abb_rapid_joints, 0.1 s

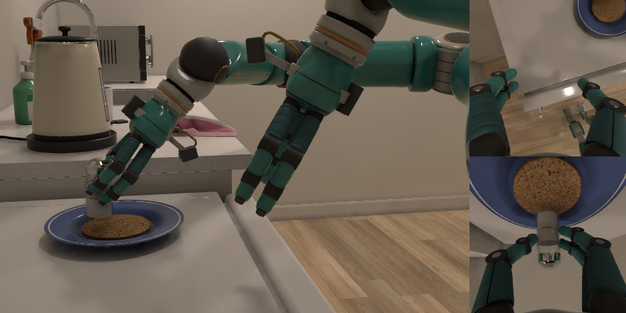R joints 110 41 -69 73 -125 66 144, 751 -51 74, 67 10 -74, -15 99 0, 31, tips 0 -24 145, 12 25 147, -12 23 146. L joints 107 75 -57 113 -98 84 -47, 567 189 136, 44 -11 -89, -34 -94 -6, 95, tips 0 57 145, 12 -55 146, -12 -56 147. Torso joints 382. Camera 695 717 286, -18 -96 -22, -98 18 0
T_ROB_R: MoveAbsJ [109.9,41.4,-69.2,73.3,-124.5,65.6,143.5], vmax, fine, tool0;
T_ROB_R: g_MoveTo 31.0;
T_ROB_R: Set_thumb [0.0,-24.3,145.3];
T_ROB_R: Set_index [11.5,24.9,146.6];
T_ROB_R: Set_middle [-11.5,22.7,146.3];
T_ROB_L: MoveAbsJ [106.7,75.2,-57.3,112.7,-98.0,83.8,-47.4], vmax, fine, tool0;
T_ROB_L: g_MoveTo 95.3;
T_ROB_L: Set_thumb [0.0,56.9,145.4];
T_ROB_L: Set_index [11.5,-55.5,146.4];
T_ROB_L: Set_middle [-11.5,-55.5,146.8];
Set_torso [382.0];

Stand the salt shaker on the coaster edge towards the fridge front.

T_ROB_R: MoveAbsJ [110.1,43.0,-68.8,77.5,-124.6,67.7,145.5], vmax, fine, tool0;
T_ROB_R: g_MoveTo 16.6;
T_ROB_R: Set_thumb [0.0,-14.1,142.0];
T_ROB_R: Set_index [11.5,15.3,144.6];
T_ROB_R: Set_middle [-11.5,16.3,145.0];
T_ROB_L: g_MoveTo 95.5;
T_ROB_L: Set_thumb [0.0,57.3,145.5];
T_ROB_L: Set_index [11.5,-55.6,146.2];
T_ROB_L: Set_middle [-11.5,-56.3,146.6];
